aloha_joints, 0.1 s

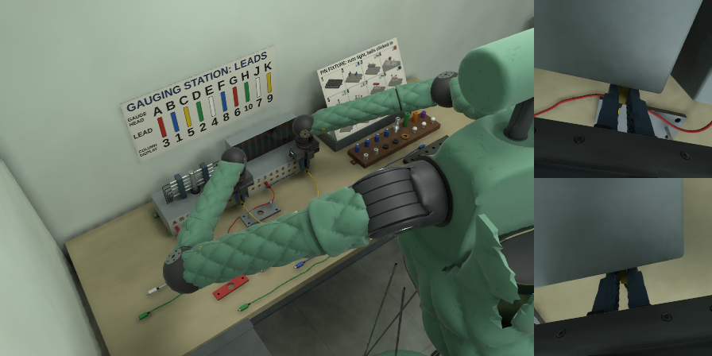R joints 72 6 -102 75 -105 72 -122, 766 181 47, 0 0 -100, 27 -96 0, 11. L joints 27 59 -44 101 -120 83 -133, 681 467 49, 0 0 -100, 27 -96 0, 11. Torso joints 930. Base. Camera -453 634 1332, 68 -17 -72, -29 -96 -5
[0.470, 1.022, -0.770, 1.756, -2.097, 1.448, -2.320, 0.10, 1.248, 0.111, -1.773, 1.310, -1.840, 1.258, -2.137, 0.10, 0.930, 0.000, 0.000, 0.000]

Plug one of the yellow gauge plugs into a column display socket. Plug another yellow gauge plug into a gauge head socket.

[0.478, 1.017, -0.771, 1.743, -2.096, 1.450, -2.328, 0.00, 1.249, 0.103, -1.770, 1.290, -1.836, 1.259, -2.149, 0.00, 0.930, 0.000, 0.000, 0.000]
